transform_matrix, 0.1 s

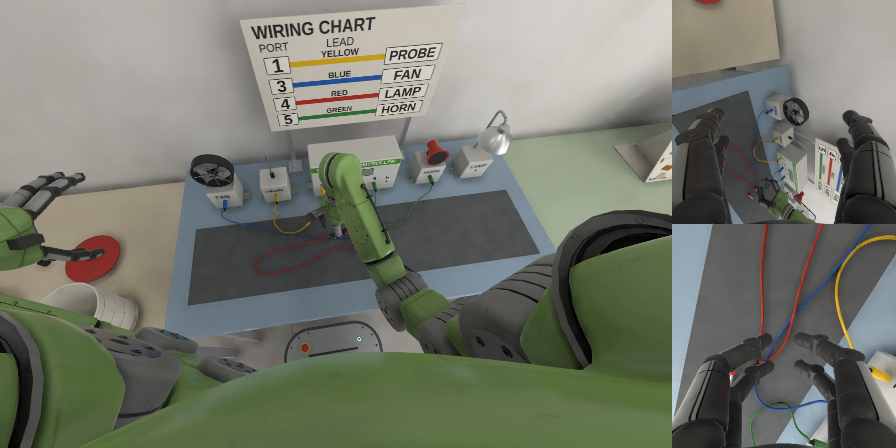R 437 -53 75, -4 7 -100, 90 43 0, 23, tips 18 -20 147, 18 20 147, -18 20 147, -18 -20 147. L 396 439 349, 70 -11 -71, 69 -15 71, 126, tips 18 74 147, 18 -74 147, -18 -74 147, -18 74 147. Base. Head -9 63. Camera 95 -8 775, 45 -7 -89, -15 -99 0
right matrix: -0.427 0.904 -0.035 0.437 0.901 0.428 0.069 -0.053 0.078 -0.003 -0.997 0.075; gripper: 0.023; thumb: 0.018 -0.020 0.147; index: 0.018 0.020 0.147; middle: -0.018 0.020 0.147; ring: -0.018 -0.020 0.147
left matrix: 0.182 0.691 0.700 0.396 0.983 -0.145 -0.112 0.439 0.024 0.708 -0.705 0.349; gripper: 0.126; thumb: 0.018 0.074 0.147; index: 0.018 -0.074 0.147; middle: -0.018 -0.074 0.147; ring: -0.018 0.074 0.147
base: 0.000 0.000 0.000
head: -0.149 1.099

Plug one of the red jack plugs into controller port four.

right matrix: -0.296 0.954 -0.038 0.428 0.949 0.298 0.102 -0.077 0.108 -0.006 -0.994 0.070; gripper: 0.024; ring: -0.018 -0.020 0.146
left matrix: 0.181 0.690 0.701 0.396 0.983 -0.145 -0.111 0.440 0.025 0.709 -0.705 0.349
